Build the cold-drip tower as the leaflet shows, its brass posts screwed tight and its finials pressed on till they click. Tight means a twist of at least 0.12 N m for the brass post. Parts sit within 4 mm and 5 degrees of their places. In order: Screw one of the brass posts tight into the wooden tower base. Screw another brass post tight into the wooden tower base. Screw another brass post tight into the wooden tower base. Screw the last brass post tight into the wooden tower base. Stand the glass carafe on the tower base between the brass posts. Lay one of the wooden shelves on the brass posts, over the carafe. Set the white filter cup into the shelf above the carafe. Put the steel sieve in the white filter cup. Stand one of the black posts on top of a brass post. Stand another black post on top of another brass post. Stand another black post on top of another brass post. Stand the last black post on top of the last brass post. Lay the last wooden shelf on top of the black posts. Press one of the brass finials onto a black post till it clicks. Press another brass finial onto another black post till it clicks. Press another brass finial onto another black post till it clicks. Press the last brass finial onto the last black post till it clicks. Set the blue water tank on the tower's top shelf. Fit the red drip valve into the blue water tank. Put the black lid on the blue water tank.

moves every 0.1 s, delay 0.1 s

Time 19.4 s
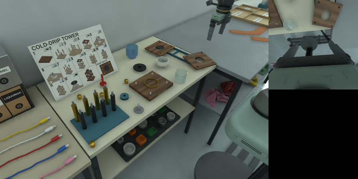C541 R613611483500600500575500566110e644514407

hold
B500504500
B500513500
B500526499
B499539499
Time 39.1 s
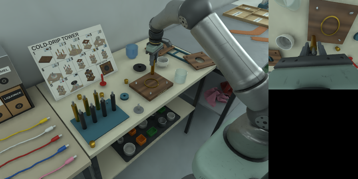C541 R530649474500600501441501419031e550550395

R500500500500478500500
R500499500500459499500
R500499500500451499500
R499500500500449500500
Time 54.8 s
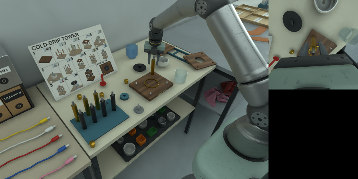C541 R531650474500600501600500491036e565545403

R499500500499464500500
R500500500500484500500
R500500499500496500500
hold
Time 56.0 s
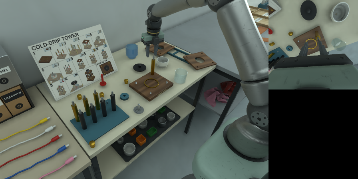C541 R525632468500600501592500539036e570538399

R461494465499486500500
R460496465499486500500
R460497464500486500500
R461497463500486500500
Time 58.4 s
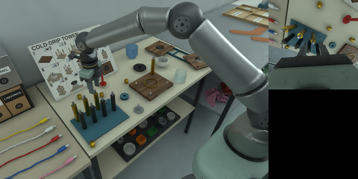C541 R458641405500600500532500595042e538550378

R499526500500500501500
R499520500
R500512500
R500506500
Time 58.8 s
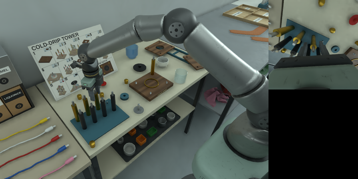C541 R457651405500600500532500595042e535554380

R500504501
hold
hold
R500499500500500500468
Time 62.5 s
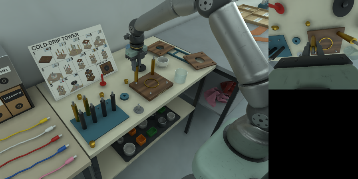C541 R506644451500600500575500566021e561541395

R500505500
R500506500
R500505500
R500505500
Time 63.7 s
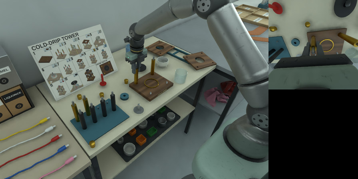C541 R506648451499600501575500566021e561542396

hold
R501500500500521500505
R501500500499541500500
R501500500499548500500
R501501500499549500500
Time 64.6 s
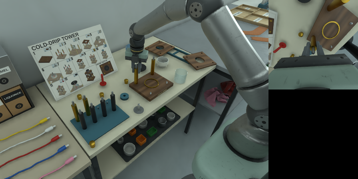C541 R506648451499600500591501458021e553543389

R500501500500549501500
R499501500500549501500
R499501500500548500500
R499501500500548500500
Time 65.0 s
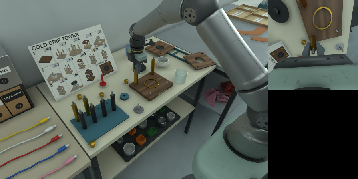C541 R506648450499600500546501411021e549544385

R499501501500549501500
R499500501500546501500
R498500502500532500500
R498501502500518500514
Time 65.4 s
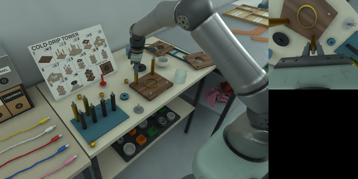C541 R505648450499600500475500403021e544545381

R498501502500508500510
hold
hold
R500499500501496500500
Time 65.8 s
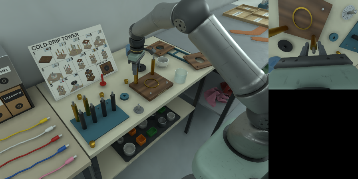C541 R505648451499600500459500409031e542547380

R500499500501478500500
R500500499500458500500
R501500500500450500500
R500499500501450500500
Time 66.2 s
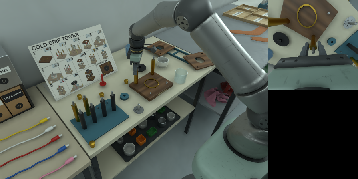C541 R505648451499600500491500400031e545545382

R500499500501450500500
R500500500500449499500
R500500500500449499500
R500500500500449500500
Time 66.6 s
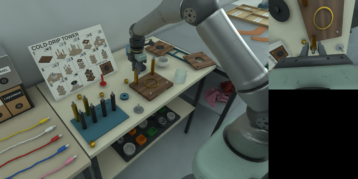C541 R505648450499600501564501423031e550543386

R500500500500449500500
R500501500501450500500
R500501500501449500500
R500500500500449500500
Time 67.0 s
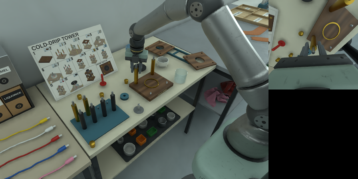C541 R506648451499600501600501491031e555542391

R500500501500450499500
R500500501501450499500
R500500500501449500500
R501501500500449500500
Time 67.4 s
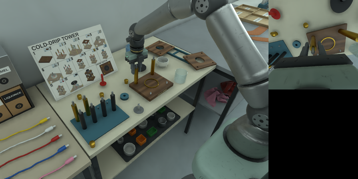C541 R506648451499600501577500564031e560542396

R501501500500449500500
R500500500501450500500
R500500500501449499500
R500500501501449499500
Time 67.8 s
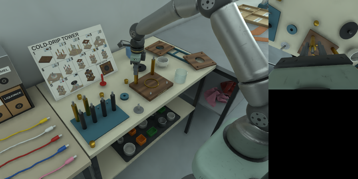C541 R506648452498600501510499600031e565543401

R500500501500450500500
R500499500500450500500
R500500500501449500500
R500501500501449500500
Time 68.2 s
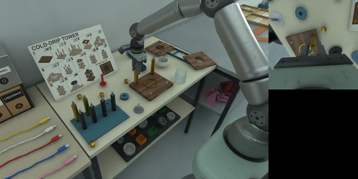C541 R505648452499600501437499577031e570545406

R500500500501450500500
R499500500501449499500
R500500499500449499500
R500500500500453500500
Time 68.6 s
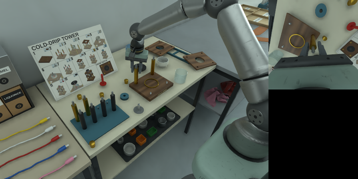C541 R505648452499600501400499510031e575547410

R500500501500471500500
hold
hold
hold
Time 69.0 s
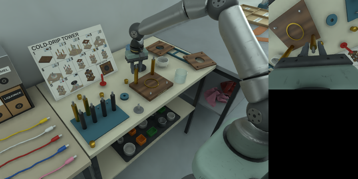C541 R505648452499600500406499465031e577549413

R500500500500500500486
hold
hold
hold
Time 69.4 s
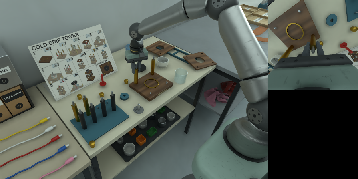C541 R505648451499600500406499465022e577549413

R500500500500504500494
R501500499500523501500
R501500499500544501500
R500500499499553501500e491494491
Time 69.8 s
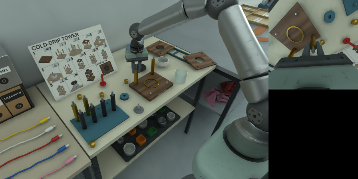C541 R505648452499600501401499489021e576548412

R499500499499554501500
R499500499499554501500
R498500500500554501500
R498500500500554501500
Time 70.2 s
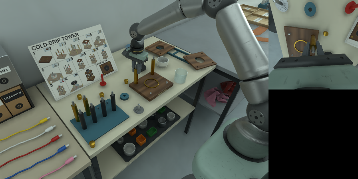C541 R506648452499600501425499566021e572546408

R498500500500553501500
R498500500500554501500
R498500501500554501500
R497500501500554501500
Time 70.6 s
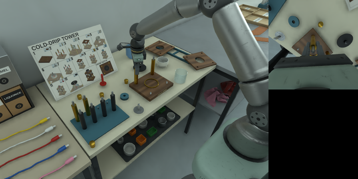C541 R506649451499600501498499600021e567543402

R497500502500554501500
R497500502500554501500
R498500502500554501500
R498500503500554501500
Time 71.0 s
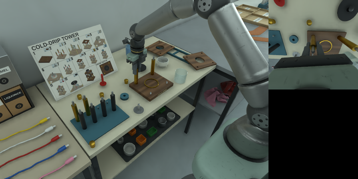C541 R506649450499600501572500569021e561542397

R498500503500553501500
R499500503500554501500
R499500503500554501500
R499500503500554501500
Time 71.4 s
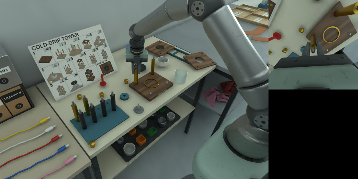C541 R506649450500600501600500493021e556542391

R500500503500554501500
R500500503500554501500
R501500503500554501500
R501500503500554501500
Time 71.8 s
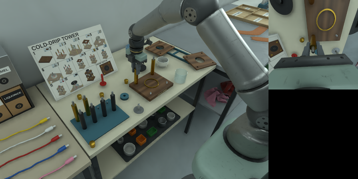C541 R505649450499600500562500422021e550543387

R502500502500554501500
R502500502500554500500
R502500501500551500500
R502500501500536500500
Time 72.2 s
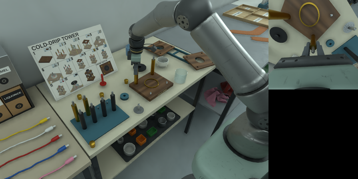C541 R504649450499600500485500401021e544546382

R502500501500519500515
R502500501500507500510
R502500500500502500500
hold
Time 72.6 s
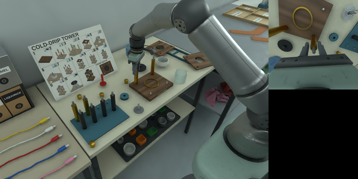C541 R505649451499600500459500409031e542547380

R499500500500496500500
R499500500500478500500
R500500500500459499500
R500500500501450499500
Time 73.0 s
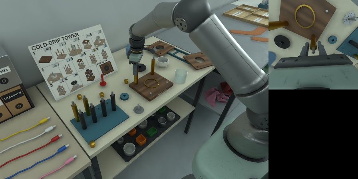C541 R505649451499600500481500402031e543546381

R500500500501449500500
R500500500500449500500
R501500500500449500500
R500500500501449500500
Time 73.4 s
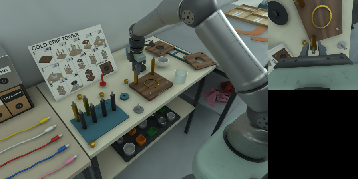C541 R505649451499600500556501417031e548544385

R500500500501449500500
R500500500500450499500
R500500500500450499500
R500500500500449500500
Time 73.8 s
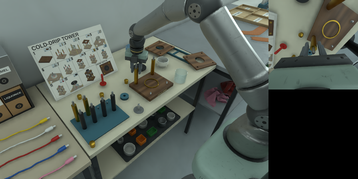C541 R506649451499600501600501491031e555543391

R501501500501449500500
R501500500501449500500
R500499500500450500500
R500500501500450499500
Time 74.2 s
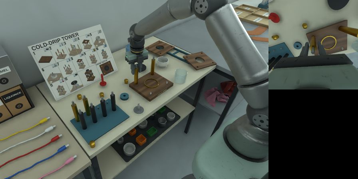C541 R506649451499600501583501556031e559542394

R500500500501449499500
R500500500501449500500
R500500500500450500500
R500500500500450500500e514503514
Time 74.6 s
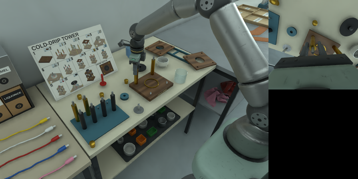C541 R506649452499600501519499598031e564543399

R500500499501449500500
R500500500501449500500
R499501500501449499500
R500501501501450499500
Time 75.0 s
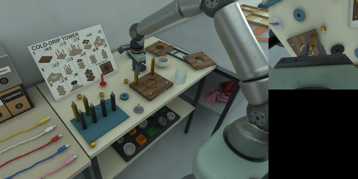C541 R505649452499600501444498583031e569544405

R500500500500450500500
R500500500500449500500
R500500500501449500500
R500500499501449500500
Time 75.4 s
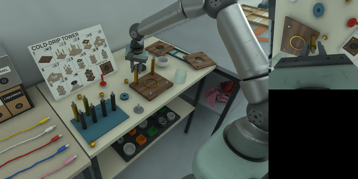C541 R505649452499600501402498519031e574547410

R500499500500453500500
R500500501500471500500
hold
R500500499500499500500
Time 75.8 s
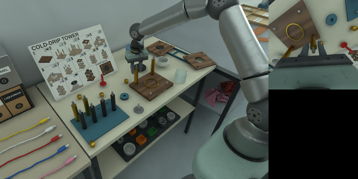C541 R505649451498600500406499465031e578549414

hold
R500500500500500500486
hold
hold
hold
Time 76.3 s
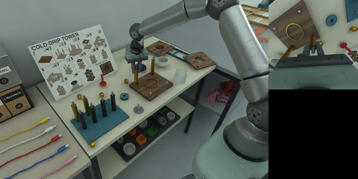C541 R505649451498600500406499465022e578549414

R500500500500504500494
R500500500500523500500
R500500500499544500500
R500500500499553500500
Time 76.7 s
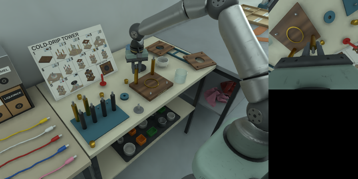C541 R505649451499600501401499489021e577548413

R500500500500553501500
R500500500500553501500
R499500500499554501500
R499500500500554501500
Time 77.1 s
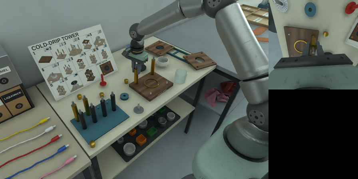C541 R505649452499600501424499565021e572545407

R499500500500554501500
R499500500500554501500
R499500500500554501500
R499500501500554501500
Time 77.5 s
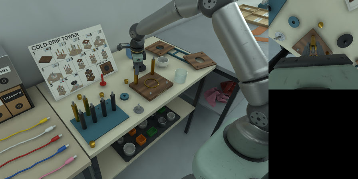C541 R506649451499600501498499600021e566543402

R499499501499554500500
R499499501499554500500
R499500501500554501500
R499500501500554501500
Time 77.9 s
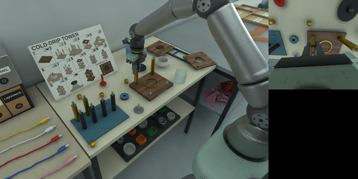C541 R506649451499600501572500569021e561542397

R499500502499553501500
R500500502499554501500
R500500502500554501500e492501492
R500500502500554501500
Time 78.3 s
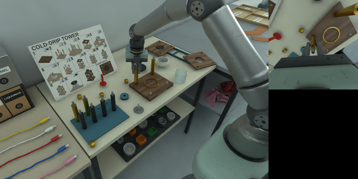C541 R506649450500600501600500493021e555542392

R501500502500554501500
R501500502500554501500
R501500502500554501500
R501500501500553501500
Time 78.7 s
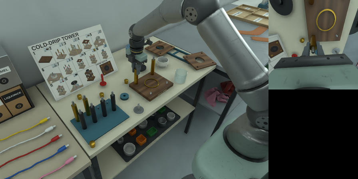C541 R505649450500600500562501422021e550543387

R501500501500554501500
R501500501500554501500
R502500501500551500500
R502500501500536500500
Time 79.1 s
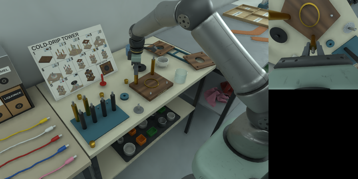C541 R505649450499600500485500401021e545545382

R502500501500519500514
R502500501500508500510
hold
hold
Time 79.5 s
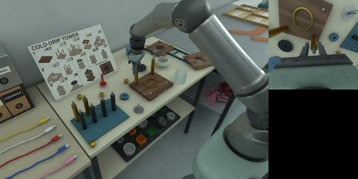C541 R505649451499600501459500409031e543546380

R500501499500496500500
R500501500500478500500
R500500500500458500500
R500500500501450500500
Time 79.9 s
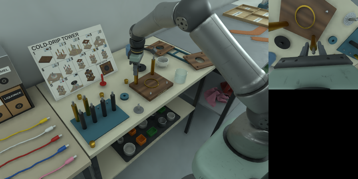C541 R505649451499600500482500402031e544546381

R500500500501450500500
R500500500501449499500
R500500500500449499500
R500500500500449500500
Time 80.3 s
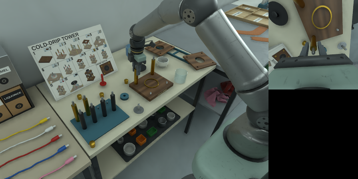C541 R505649450499600501556501417031e549544386

R500500500501449500500
R500499499501450500500
R499499499500450499500
R500500500500449499500
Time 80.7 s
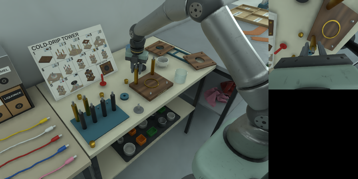C541 R506649450499600501598501481031e554542390

R500500500500449500500
R500500501501450500500
R500500501501450500500
R500500500500449499500
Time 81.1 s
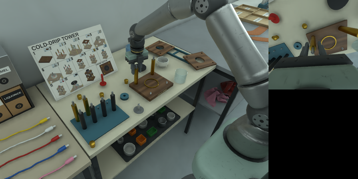C541 R506649451499600501583500556031e559542395

R500500500500449499500
R500501500501449500500
R500500500501449500500
R500500500500450500500
